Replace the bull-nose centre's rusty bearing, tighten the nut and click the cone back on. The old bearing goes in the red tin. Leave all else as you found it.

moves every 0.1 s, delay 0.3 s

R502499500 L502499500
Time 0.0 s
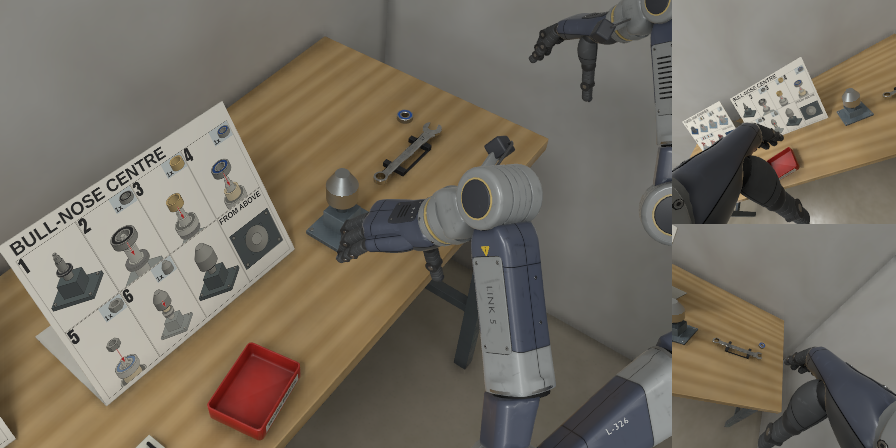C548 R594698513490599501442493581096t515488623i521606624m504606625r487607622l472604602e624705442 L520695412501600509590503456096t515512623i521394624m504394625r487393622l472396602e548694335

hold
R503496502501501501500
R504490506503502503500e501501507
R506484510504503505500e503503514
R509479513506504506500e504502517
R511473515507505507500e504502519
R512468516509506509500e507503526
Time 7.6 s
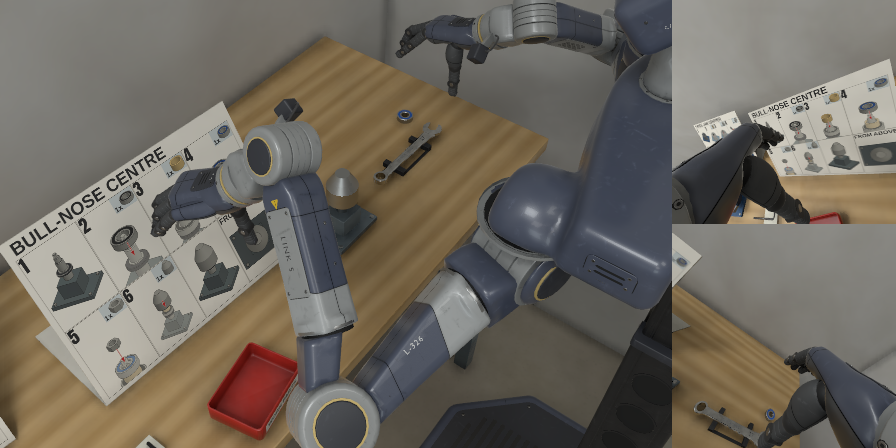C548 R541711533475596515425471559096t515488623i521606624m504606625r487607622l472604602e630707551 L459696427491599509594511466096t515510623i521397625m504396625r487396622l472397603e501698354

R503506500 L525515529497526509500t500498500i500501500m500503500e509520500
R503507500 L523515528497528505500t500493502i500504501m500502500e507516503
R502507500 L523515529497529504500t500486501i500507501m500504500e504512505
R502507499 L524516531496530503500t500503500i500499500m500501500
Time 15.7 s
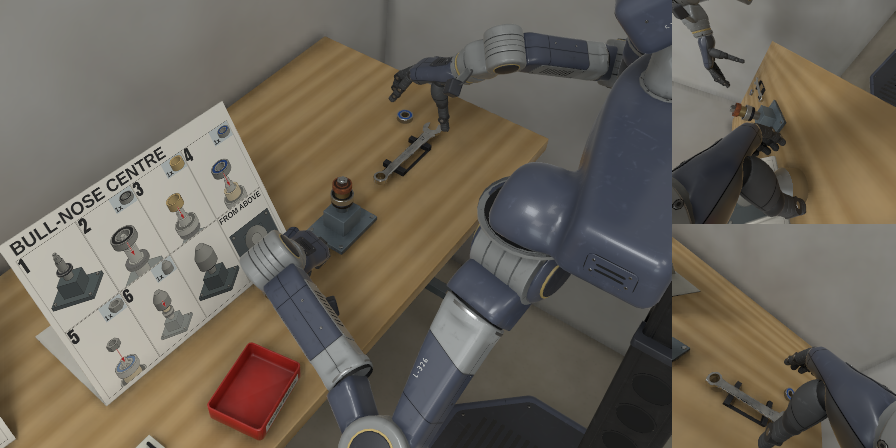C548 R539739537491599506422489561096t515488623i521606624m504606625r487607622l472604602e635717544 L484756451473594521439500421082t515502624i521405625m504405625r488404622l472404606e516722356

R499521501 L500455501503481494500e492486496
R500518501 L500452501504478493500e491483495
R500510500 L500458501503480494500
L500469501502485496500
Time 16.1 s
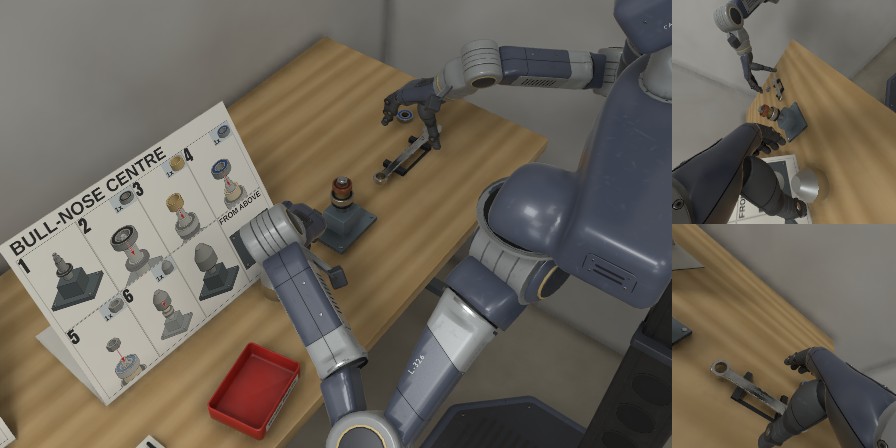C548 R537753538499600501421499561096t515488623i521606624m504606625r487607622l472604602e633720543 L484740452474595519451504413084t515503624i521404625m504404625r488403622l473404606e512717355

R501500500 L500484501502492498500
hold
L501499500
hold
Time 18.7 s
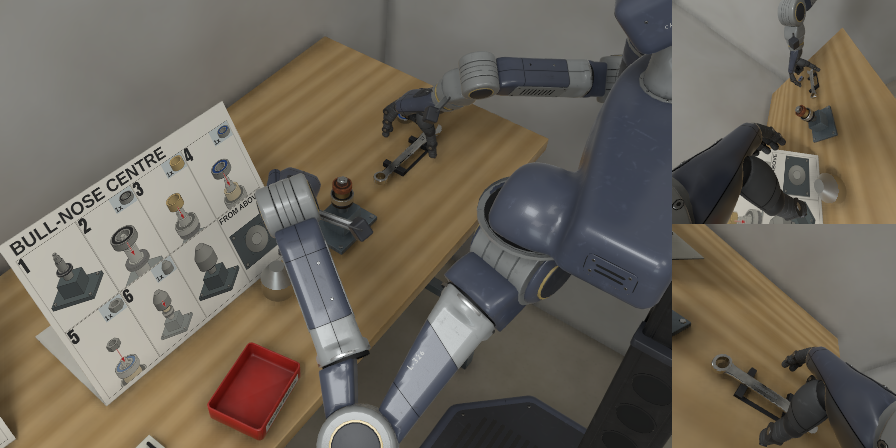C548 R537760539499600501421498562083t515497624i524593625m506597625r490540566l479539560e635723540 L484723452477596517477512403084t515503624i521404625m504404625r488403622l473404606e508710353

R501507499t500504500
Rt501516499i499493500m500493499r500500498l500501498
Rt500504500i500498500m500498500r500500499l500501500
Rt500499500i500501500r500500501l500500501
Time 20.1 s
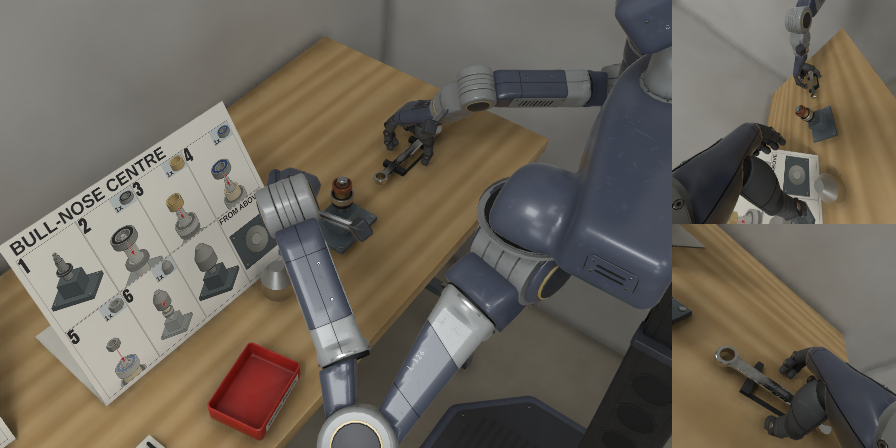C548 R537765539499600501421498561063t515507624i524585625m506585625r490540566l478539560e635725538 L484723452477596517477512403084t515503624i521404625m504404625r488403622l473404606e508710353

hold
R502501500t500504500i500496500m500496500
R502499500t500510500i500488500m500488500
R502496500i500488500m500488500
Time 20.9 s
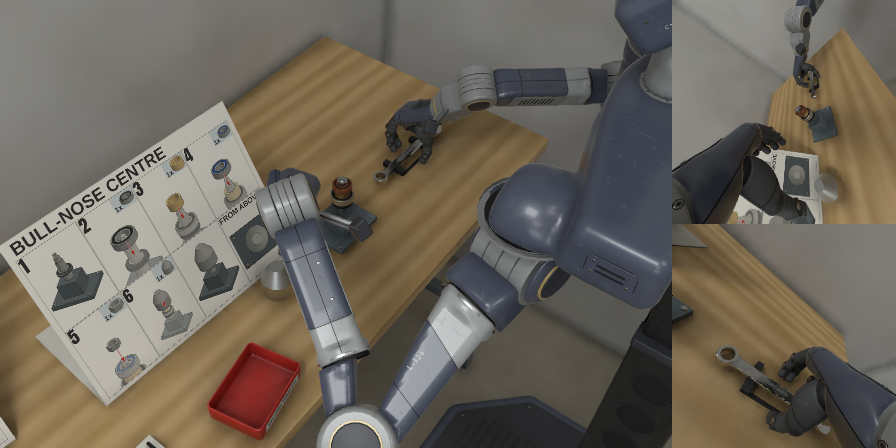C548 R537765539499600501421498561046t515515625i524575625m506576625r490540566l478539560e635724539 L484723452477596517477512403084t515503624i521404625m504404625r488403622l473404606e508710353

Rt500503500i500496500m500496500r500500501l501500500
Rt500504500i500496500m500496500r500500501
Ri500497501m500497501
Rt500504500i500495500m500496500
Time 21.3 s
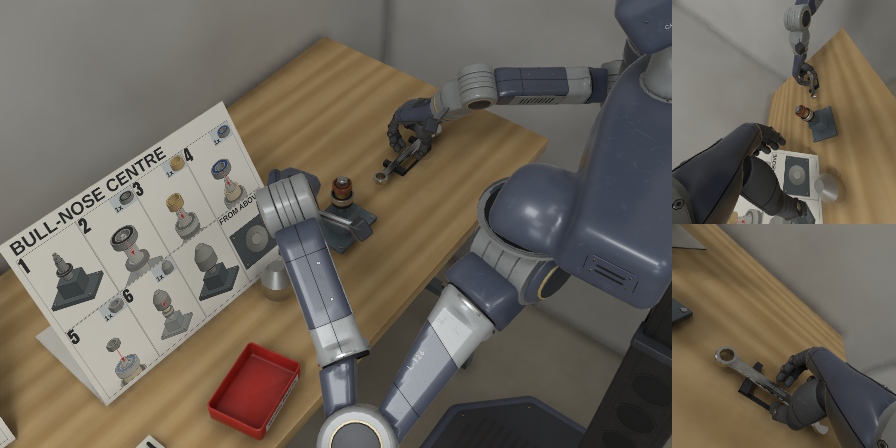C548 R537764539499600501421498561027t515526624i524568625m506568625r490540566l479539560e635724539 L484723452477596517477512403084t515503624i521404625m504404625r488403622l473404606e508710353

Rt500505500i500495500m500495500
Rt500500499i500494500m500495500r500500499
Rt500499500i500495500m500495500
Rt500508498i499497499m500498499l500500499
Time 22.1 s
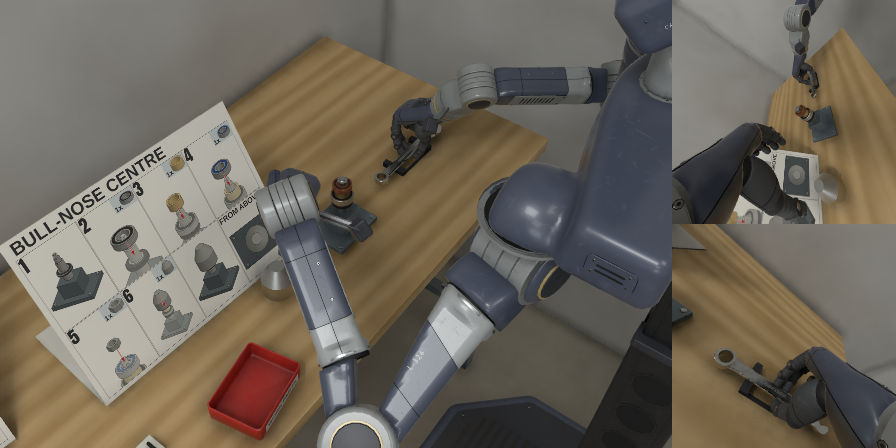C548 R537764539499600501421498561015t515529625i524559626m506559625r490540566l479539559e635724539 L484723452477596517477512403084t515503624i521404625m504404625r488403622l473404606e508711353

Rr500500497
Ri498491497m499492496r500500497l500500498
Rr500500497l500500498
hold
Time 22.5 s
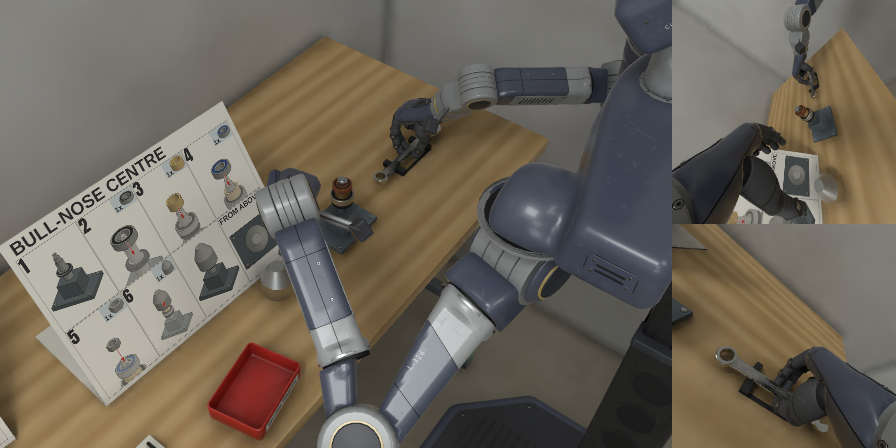C548 R537764539499600501421498561013t515532624i524560625m507560625r490540562l479539556e635724539 L484723452477596517477512403084t515503624i521404625m504404625r488403622l473404606e508711353

Rr500501498l500501498 Li499498500m500503500
Lt500503500i497495500m500518495r500514499l500503501
Lt500506499i495493499m501543478r501539487l503528503
Rr499501499l500501499 Lt500508499i495493499m501544460r502552463l506553486
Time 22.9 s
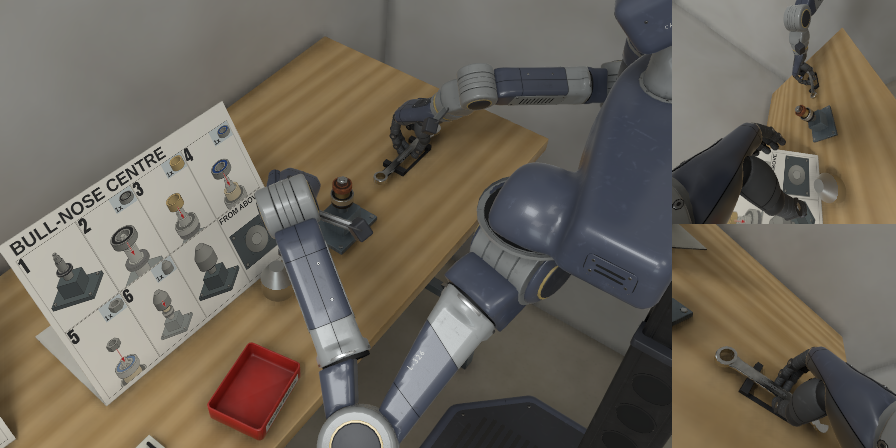C548 R537764539499600501421498561013t515532624i524560625m506560625r490540558l479540553e635724539 L484723452477596517477512403084t515503624i521404625m504404625r488403622l473404606e508711353

Lm501530460r502539450l506551459
Lr502517464l505526452
Rr500501499 Ll500503471
Lm501501494l499497490
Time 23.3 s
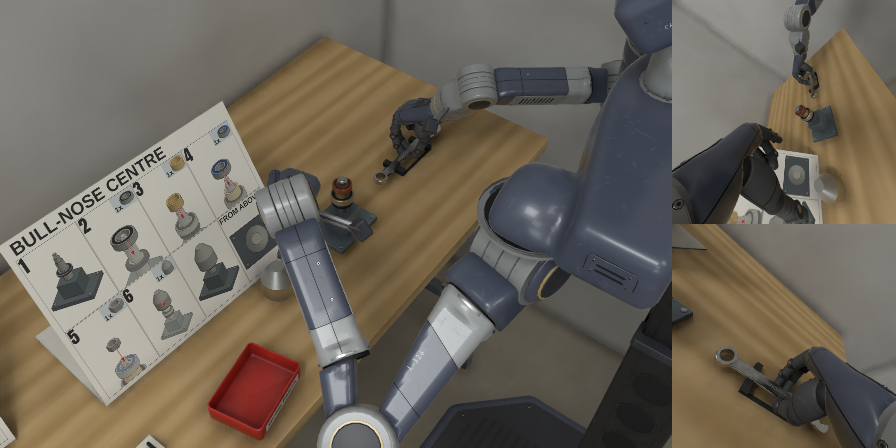C548 R537764539499600501421498561013t515532624i524560625m506560625r490541557l478541552e635724539 L484723452477596517477512403072t515510623i516395624m505450594r489452596l475449602e508711353

Lr500499495l500499496
R501491499
R501481498
R499477491500495500500 Lr500500499
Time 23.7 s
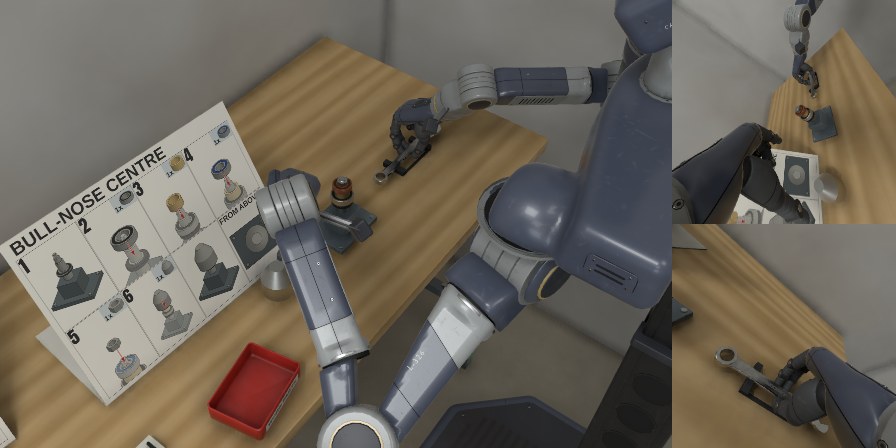C548 R537764539499600501421498561013t515532624i524560625m506560625r490542556l478542551e635724539 L484723452477596517477512403070t515512623i515397624m506456576r490461571l479461562e508711353

R497478481500490500500
R496480469500486500500e490490510
R494481459500483500500e485490510
R493482455500478500500e483490509
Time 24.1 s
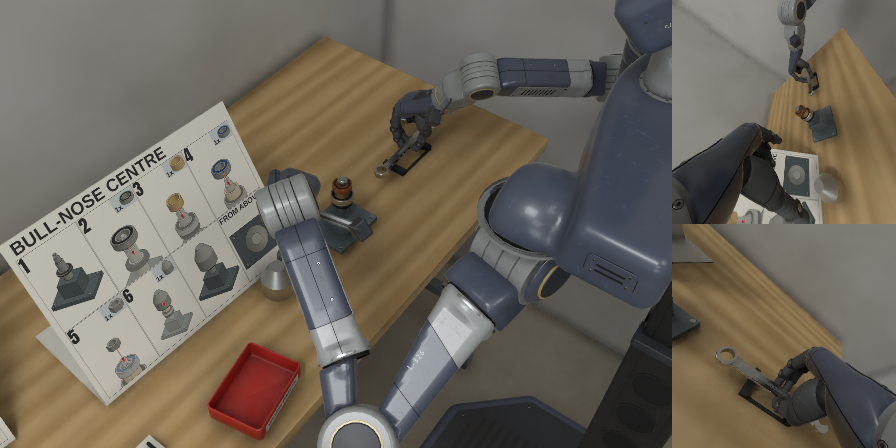C548 R536757536499600501418498557013t515532624i524560625m506560625r490542556l478542551e634722541 L484723452477596517477512403070t515512623i515397624m507456575r490460566l479461560e508711353

R492482455500473500500e483488510
R493482454500472500500e479486510
R493482453499474500500e473486509
R492482453499475500500e469487507
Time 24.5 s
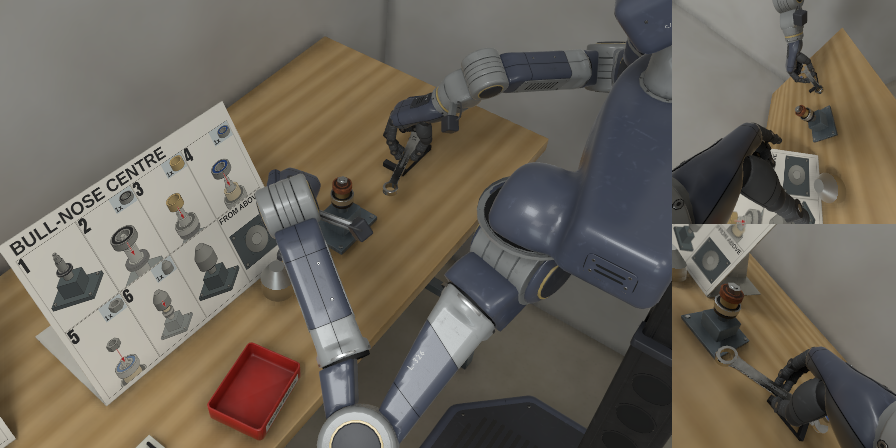C548 R533749518498600501405498530013t515532624i524560625m506560625r490542556l478542551e628718545 L484723452477596517477512403070t515512623i515397624m507456575r490460566l479461560e508710353

R492481453499475501500e467487505
R492481453499474501500
R493482454500473500500
R493484456500475500500
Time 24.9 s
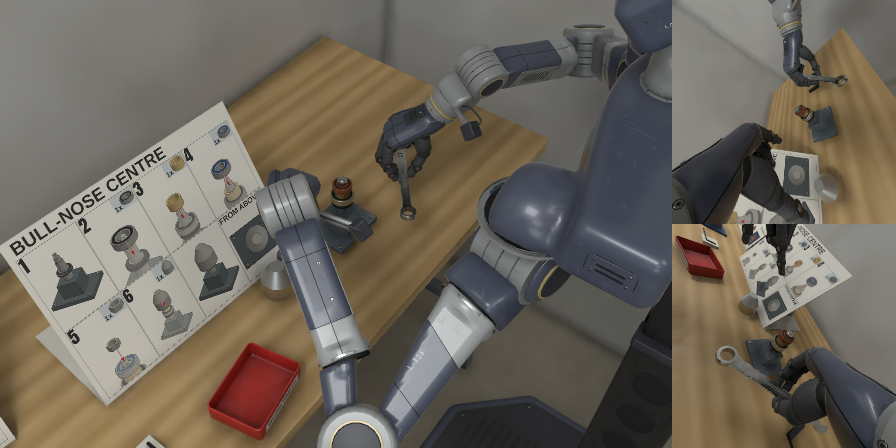C548 R529740495498600500401498485013t515532624i524560625m506560625r490542556l478542551e613710549 L484723452477596517477512403070t515512623i515397624m507456575r490460566l479461560e508710353

R493486458499478500500
R495492466499483500500e471492492
R497500474499488501500e481496493
R499508485500494501500
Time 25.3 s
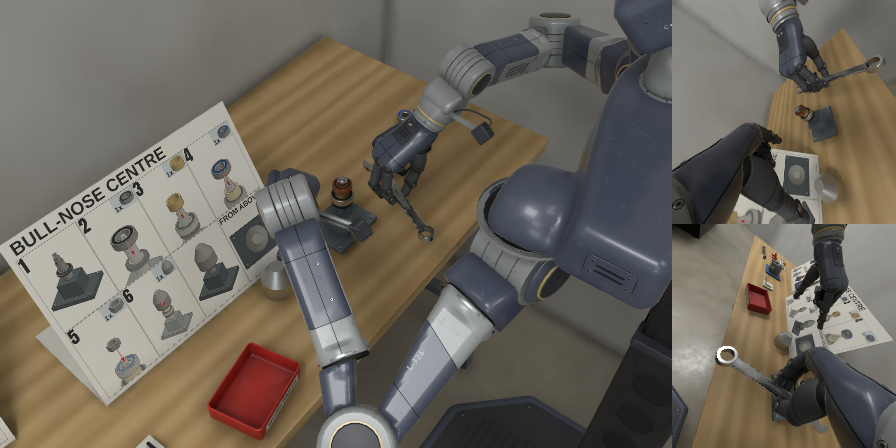C548 R525733475499600499414499449013t515532624i524560625m506560625r490542556l478542551e595705547 L484723452477596517477512403070t515512623i515397624m507456575r490460566l479461560e508711353

R501512495
R502509500
R502503501499500500500
R501500500
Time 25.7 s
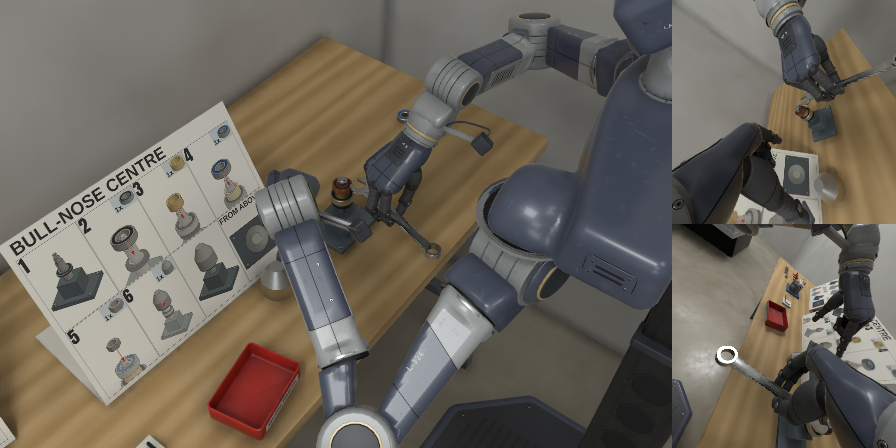C548 R524735467499600499421498439013t515532624i524560625m506560625r490542556l478542551e590704545 L484723452477596517477512403070t515512623i515397624m507456575r490460566l479461560e508711353

hold
R501499500
R498500503500500501500
R495502506501500502500
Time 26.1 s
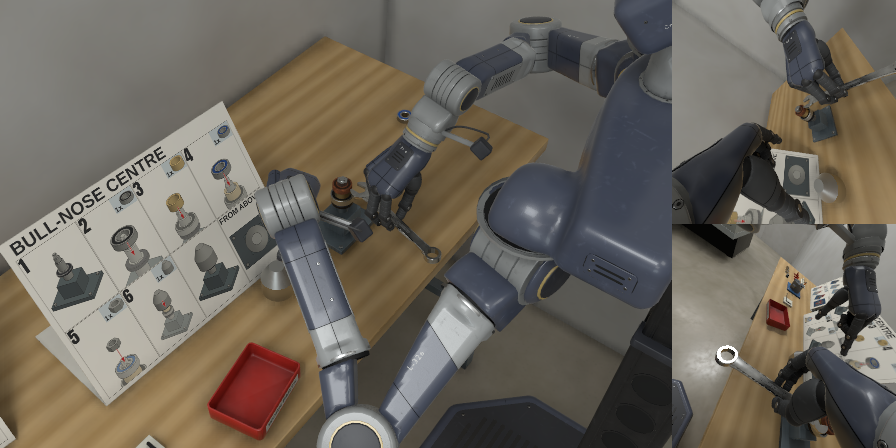C548 R524737467499600498421498439013t515532624i524560625m506560625r490542556l478542551e591706545 L484723452477596517477512403070t515512623i515397624m507456575r490460566l479461560e508711353

R494502507
R494501506500500501500
R494500505500500501500
R495500505
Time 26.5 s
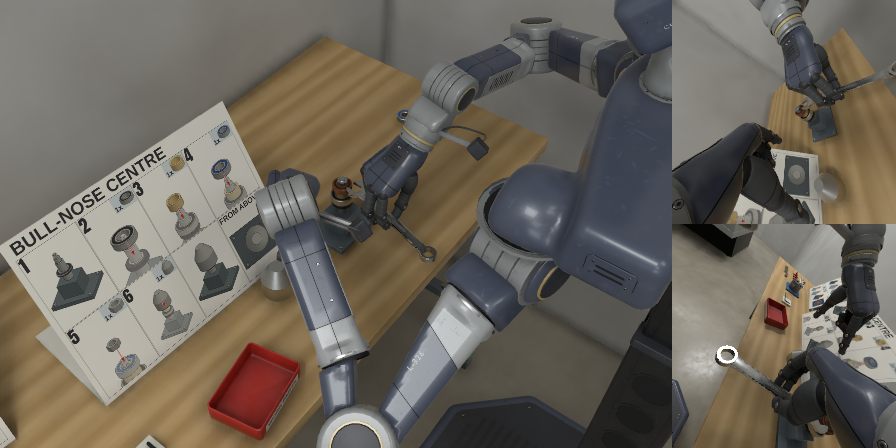C548 R522738469497600499421497439013t515532624i524560625m506560625r490542556l478542551e591706545 L484723452477596517477512403070t515512623i515397624m507456575r490460566l479461560e508711353

R496499504
R496498504
R496499504
R496499504
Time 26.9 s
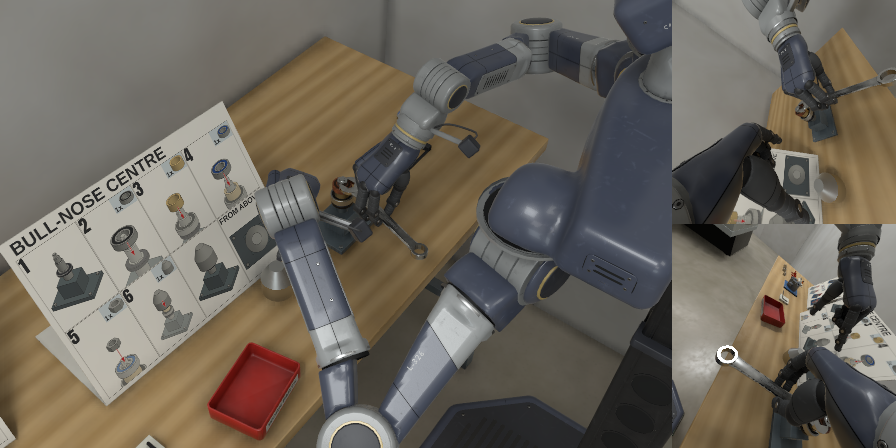C548 R519738471497600499421497439013t515532624i524560625m506560625r490542556l478542551e591706545 L484723452477596517477512403070t515512623i515397624m507456575r490460566l479461560e508711353

R498499503
hold
hold
hold
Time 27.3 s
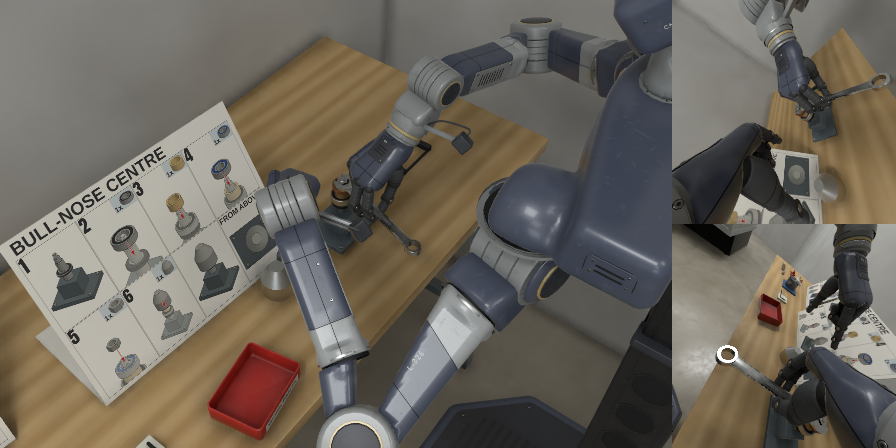C548 R517738473496600499421497439013t515532624i524560625m506560625r490542556l478542551e591706545 L484723452477596517477512403070t515512623i515397624m507456575r490460566l479461560e508711353

R503499501500498501500t501520493i498490497m500492497r500501500
R505499503500494501500t501523491i498488496m500490496
R507499506500489500500
R509499508500486500500t502524491i498487495m499489495e507497504
R510500510500485500500t501522492i498485495e508497505
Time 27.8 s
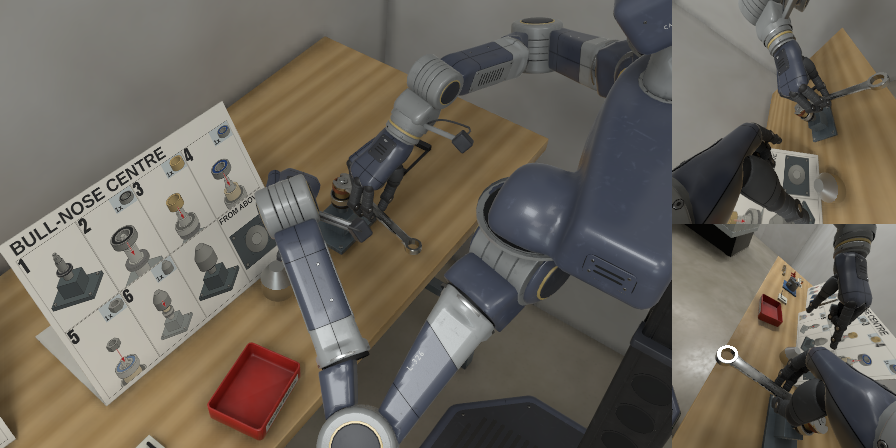C548 R517738474496600499423496436013t515532624i523560626m506560625r490543556l478542551e592706545 L484723452477596517477512403070t515512623i515397624m507456575r490460566l479461560e508711353

R512500512500485499500t501520493i497482494m499486494
R512499513501485499500
R511500514501484500500t500518493i497480493
R510500514501484500500
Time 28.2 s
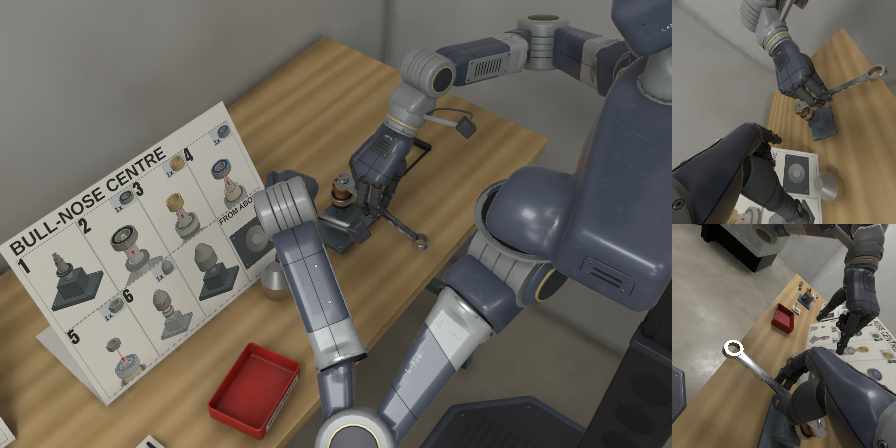C548 R519738476496600498437495422012t516536624i524564627m506562626r490543556l478542551e594706547 L483723451477596517477512403070t515512623i515397624m507456575r490460566l479461560e508711353

R508500514500485499500
R507500513500485499500t500521492i498483494
R505499513501484500500e496495500
R504499512501484500500i497486494m499488494e493493500
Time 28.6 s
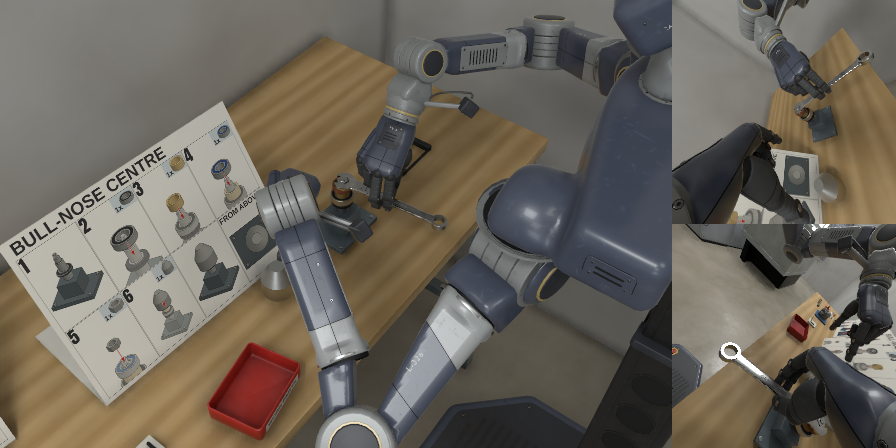C548 R523738481497600497459496409012t516533624i524561626m506560626r490543556l478542551e597706547 L484723452477596517477512403070t515512623i515397624m507456575r490460566l479461560e508711353

R503499511500485500500e494495500
R503499512500485500500
R502499511500487500500
R501499504500495500500
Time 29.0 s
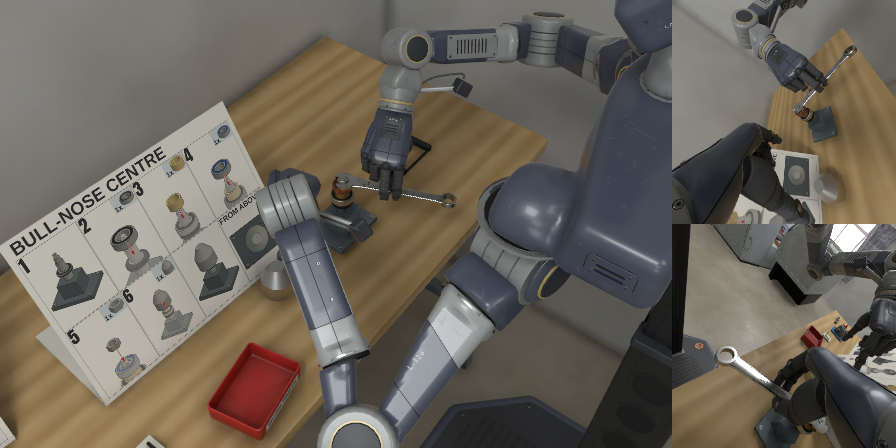C548 R525738486497600497479496402012t515533624i524560626m506560625r490543556l478542551e595705547 L484723452477596517477512403070t515512623i515397624m507456575r490460566l479461560e508710353

R500499497500503500500
R500499497500505500500
hold
hold
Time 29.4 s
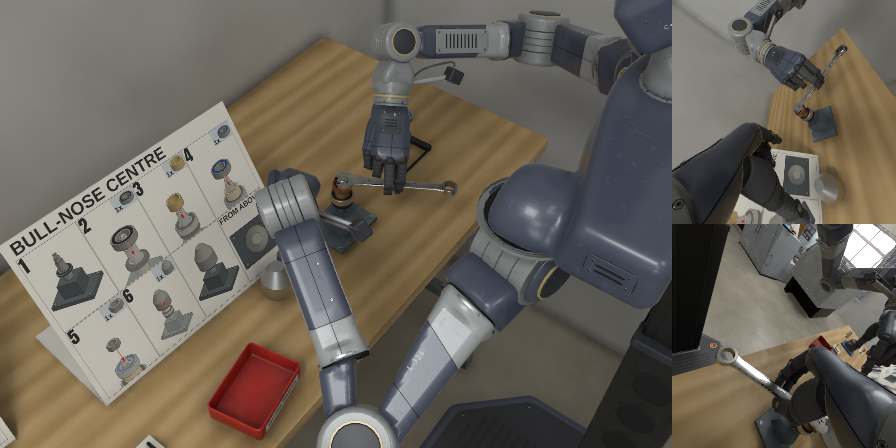C548 R525738489498600496492496400012t515533624i523560625m506560625r490543556l478542551e593704547 L484723452477596517477512403070t515512623i515397624m507456575r490460566l479461560e508711353

R507500500501500500500t502522492i499488496m500489495
R514500501t502521493m500490496
R517499502t502520493i499489496
R517497502t501519494m499491496
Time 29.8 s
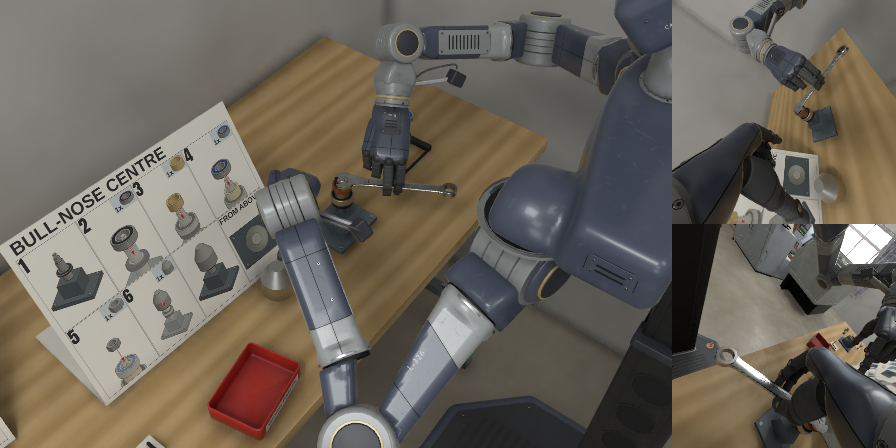C548 R525738488498600496488496401012t514532624i523559625m506560625r490543556l478542551e594704547 L484723452477596517477512403070t515512623i515397624m507456575r490460566l479461560e508711353

R517491502t501518494
R515485504500502500500t502518494i498491497e511494506
R510489509500510500500e517495507
R505498516499519500500t503518494e526502505
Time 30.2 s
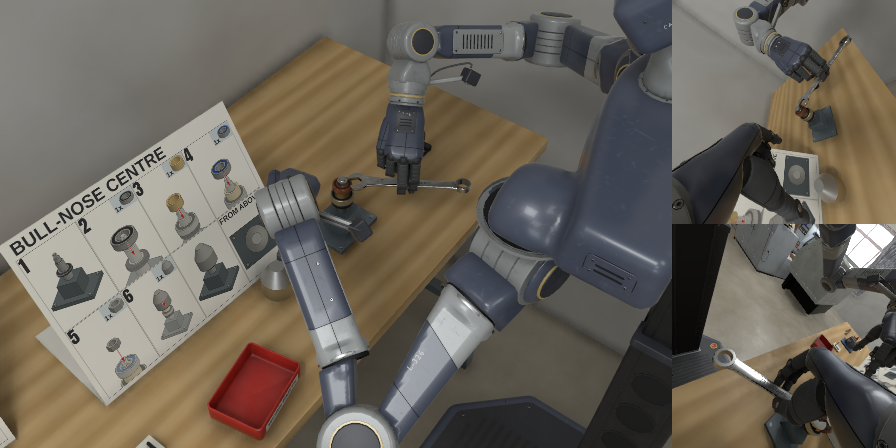C548 R532737489498600497488497401013t514532625i525559625m507560626r490543556l478542551e599705548 L484723452477596517477512403070t515512623i515397624m507456575r490460566l479461560e508711353

R503508525499525500500
R503514530500527500500
R502514526500529500500
R502510520500530500500e530509496
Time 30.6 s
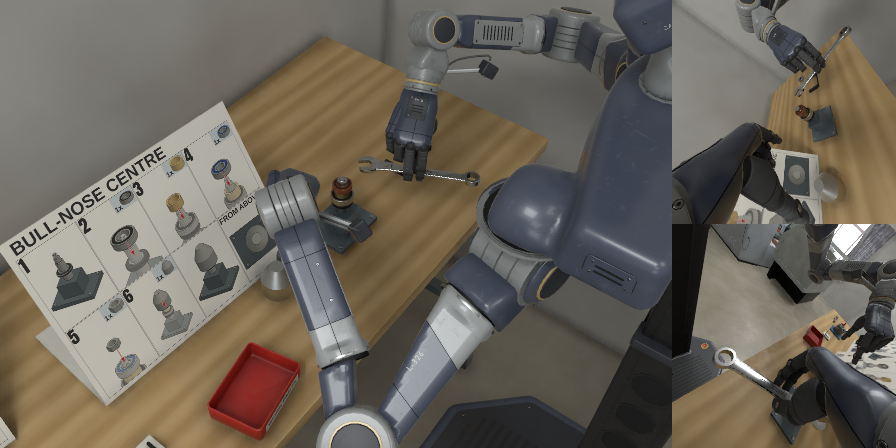C548 R535735497497600497463496407013t515532625i525559625m506560625r490543556l478542551e612706551 L484723452477596517477512403070t515512623i515397624m507456575r490460566l479461560e508711353

R502509518500529500500e527505496
R502509518500529500500
R502510520501530500500
R502511521501530500500
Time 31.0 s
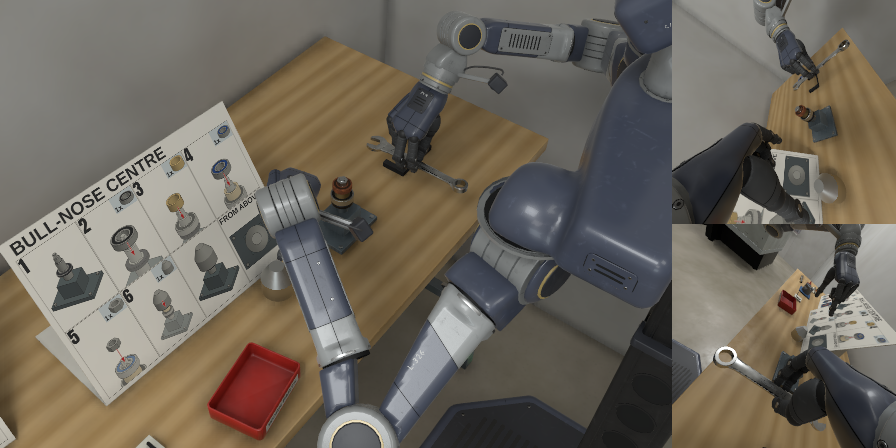C548 R536740506496600498430496428013t515532625i525559625m506560625r490543556l478542551e623710550 L484723452477596517477512403070t515512623i515397624m507456575r490460566l479461560e508711353

R502511522500530500500
R502510521500530500500
R502510519500529500500
R502509518500529500500
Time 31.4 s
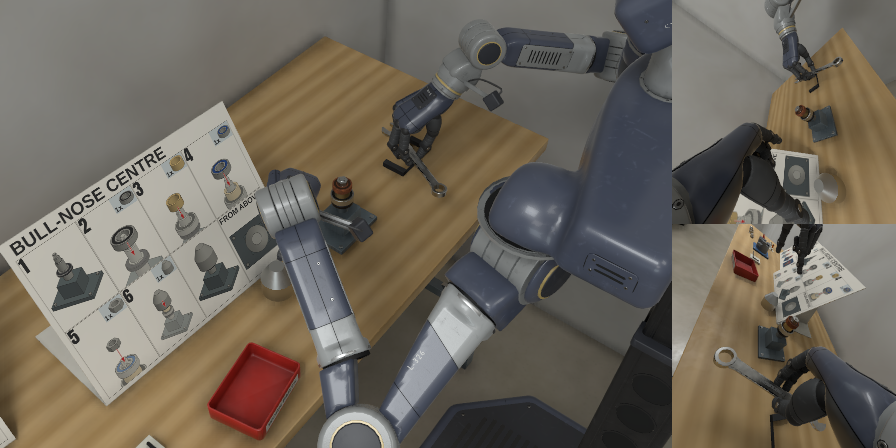C548 R536746517496600500404496472013t515532625i525559625m506560625r490543556l478542551e635715545 L484723452477596517477512403070t515512623i515397624m507456575r490460566l479461560e508710353

R502509519501530500500e499515489
R501510520501530500500t503517495e496515490
R501513525501529500500
R502515528500527500500
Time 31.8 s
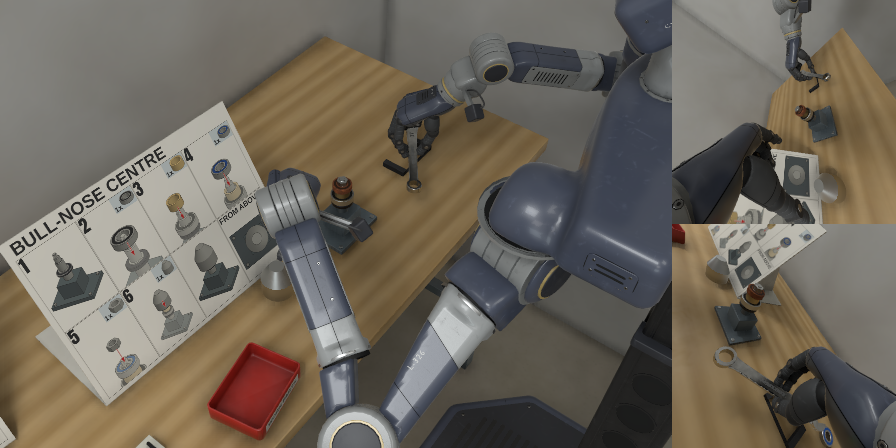C548 R536751526497600502402496517013t515532625i525559625m506560625r490543556l478542551e637722540 L484723452477596517477512403070t515512623i515397624m507456575r490460566l479461560e508710353

R502513521500522500500
R502510512501516499500
R502510506501508499500
R501511503
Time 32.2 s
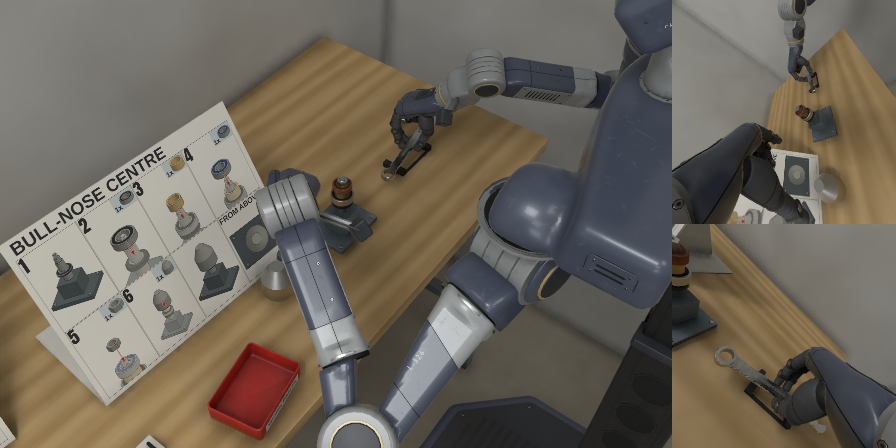C548 R537756535497600502415496552013t515532625i525559625m506559625r490543556l478542551e636728536 L484723452477596517477512403070t515512623i515397624m507456575r490460566l479461560e508710353

R501511502
R501511500e503502498
Re502501499
R501501500
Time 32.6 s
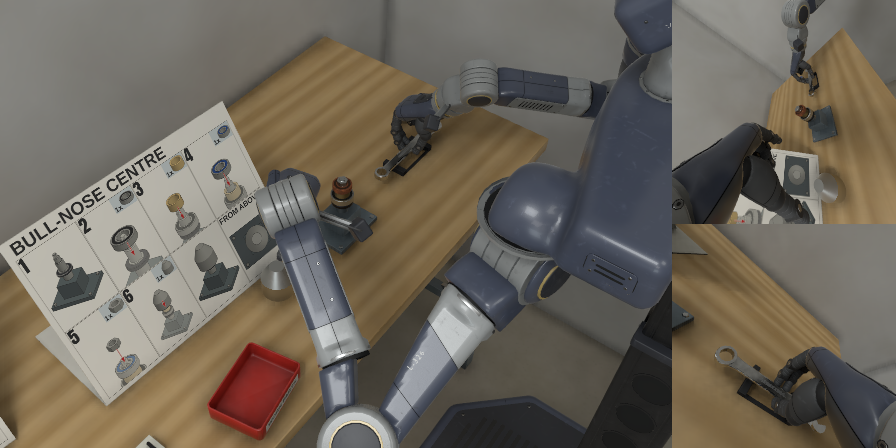C548 R537761538499600503420497560013t515531625i525559625m506559625r490543556l478542551e634731533 L484723452477596517477512403070t515512623i515397624m507456575r490460566l479461560e508710353

Rt503518494m499492496
hold
Rt502514496i498493498m500494498 L501500501499501500500t501497501i500504501
Rt501505499i499498499m500498499 L504501506498508500500t501489501i500512501
